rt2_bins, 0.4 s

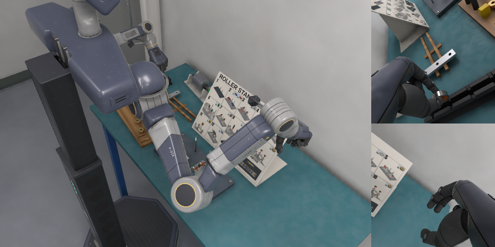R 371 -518 369, 0 0 -100, 100 0 0, 37, tips 15 21 124, 24 73 125, 6 73 125, -10 41 66, -22 39 60. L 455 334 87, 0 -4 -100, 3 100 -4, 0, tips 16 -36 125, 16 -57 126, 6 -44 70, -10 -41 62, -21 -40 56. Base. Camera -266 -852 1130, 42 56 -71, 80 -61 0

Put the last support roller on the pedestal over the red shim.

0 128 128 128 128 128 128 156 128 128 128 128 128 128 128 128 128 128 128 128 128 128 128 113 98 179 129 128 129 255 128 126 128 128 130 128 128 128 125 128 128 126 128 128 126 128 128 128
